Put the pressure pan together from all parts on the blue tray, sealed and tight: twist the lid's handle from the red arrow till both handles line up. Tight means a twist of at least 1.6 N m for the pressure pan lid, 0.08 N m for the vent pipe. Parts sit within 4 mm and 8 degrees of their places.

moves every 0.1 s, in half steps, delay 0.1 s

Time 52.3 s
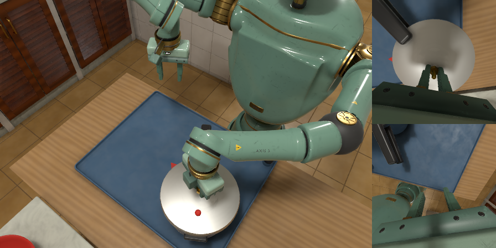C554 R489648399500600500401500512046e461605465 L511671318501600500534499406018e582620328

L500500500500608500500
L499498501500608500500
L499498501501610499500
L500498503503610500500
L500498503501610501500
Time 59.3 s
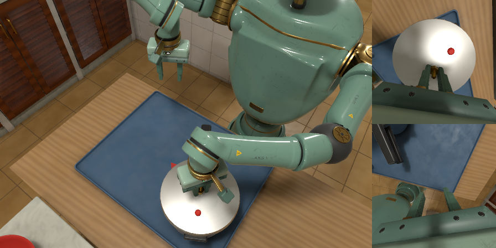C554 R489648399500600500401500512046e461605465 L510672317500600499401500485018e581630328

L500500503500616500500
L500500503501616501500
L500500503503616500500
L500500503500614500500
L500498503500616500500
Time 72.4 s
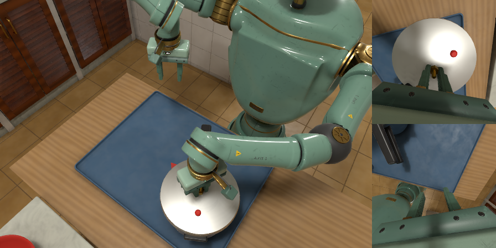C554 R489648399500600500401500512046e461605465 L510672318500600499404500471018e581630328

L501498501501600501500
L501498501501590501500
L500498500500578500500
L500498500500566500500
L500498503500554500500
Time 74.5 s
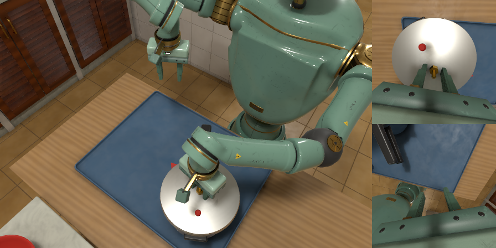C554 R489648399500600500401500512046e461605465 L510672318500600500429500570034e580635329

hold
hold
L500488500
L501476501
L509458508
L522446515500500500505
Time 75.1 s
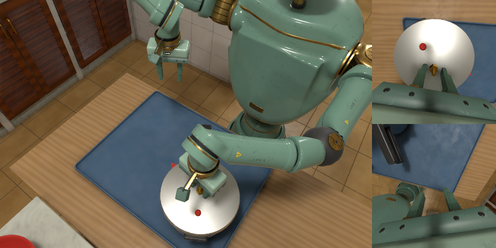C554 R489648399500600500401500512046e461605465 L510669318500600500429500570034e580632329

L544450531500498500500
L567466548500496500500
L583496557501496499500
L592522560503496497506
L593542562503496497500
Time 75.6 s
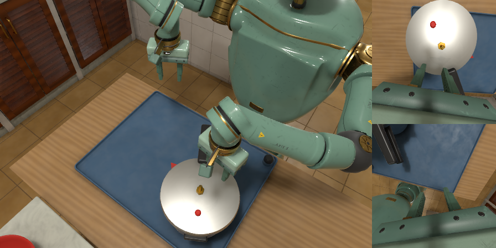C554 R489648399500600500401500512046e460605465 L528662331499600499427500568045e597628319

L594552563503494497505
L597558563
L598564565501496499500e570544485
L594566563501494499500
L592568560
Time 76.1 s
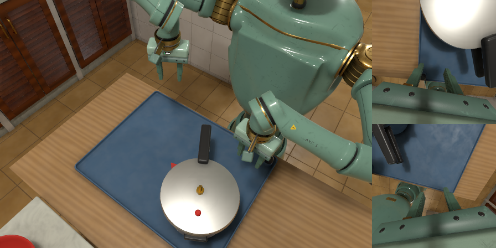C554 R489648399500600500401500512046e460605465 L551676346499600499424500565050e616638313

L583564557503496497500
L572556551501496499505
L550542535
L528526523
L513512512501500499497
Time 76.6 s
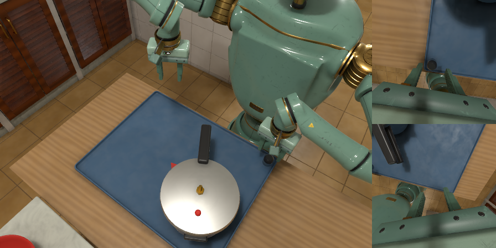C554 R489648399500600500401500512046e461605465 L569691358499600500422500563055e626646314

hold
hold
L501498501
hold
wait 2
L503514503
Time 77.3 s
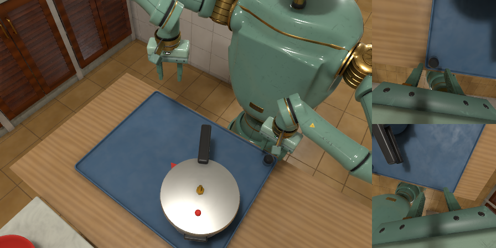C554 R489648399500600500401500512046e461605465 L570692359500600500422500563052e627646314

L504530504
L501548501e512546513
L500556500e513554518
L500544500
L500524500
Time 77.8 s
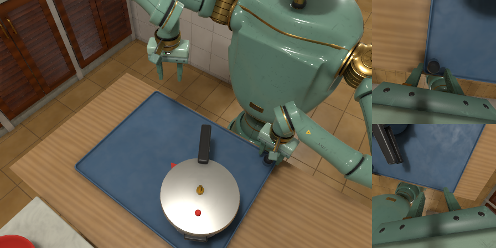C554 R489648399500600500401500512046e461605465 L571703359500600500422500563052e629657317

hold
hold
hold
L500500500500498500460
L501500501500498500460
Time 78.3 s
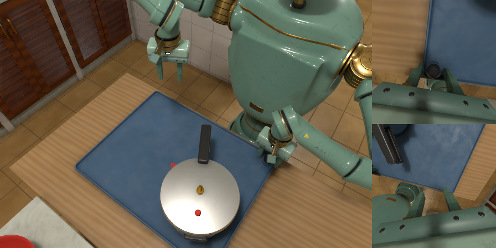C554 R489648399500600500401500512046e461605465 L571704359500600500422500563050e630657318

L501500501500500500465
hold
hold
hold
L501488501
L503476500
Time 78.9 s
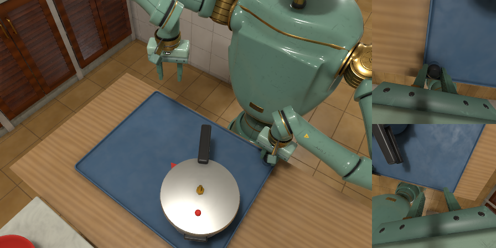C554 R489648399500600500401500512046e461605465 L571704359500600500422500562031e629657317

L500458500
L500444500
L500450500
L501466501
L501484501
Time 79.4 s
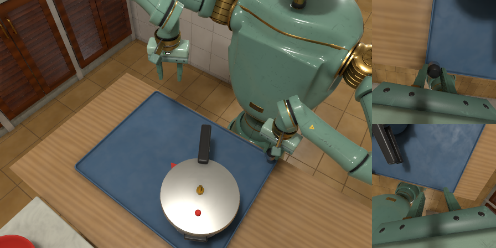C554 R489648399500600500401500512046e461605465 L571692359500600500422500562031e627647314

hold
hold
hold
L492490494
L480478486
L462462475
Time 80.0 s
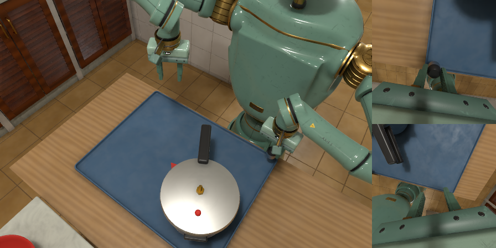C554 R489648399500600500401500512046e461605465 L569690357500600500422500562031e626645314

L447446467
L433434458
L426428451500500503500e455458500
L425426449e452460503
L424428448499500501500
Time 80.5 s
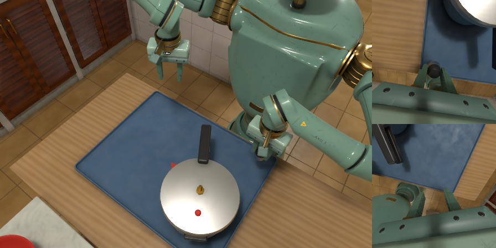C554 R489648399499600500401499512046e461605465 L551672346500600501422499562031e614634313

L419436446
L414442443
L411448440
L411456437
L413466438497500503500
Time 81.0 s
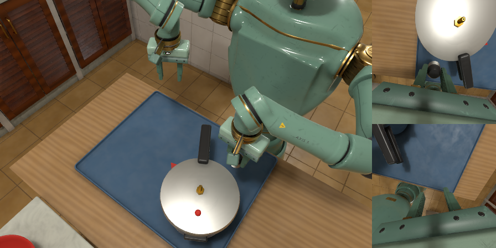C554 R489648399499600500401499512046e461605465 L530658332500600501422500563031e596623319

L418476444
L436488458
L455500471
L478508485
L495508494
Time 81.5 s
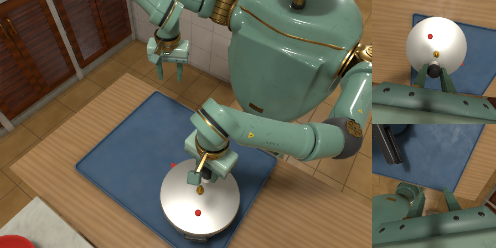C554 R489648399500600500401500512046e460605465 L512655320500600501422499563031e581622328

L499506499
hold
hold
hold
hold
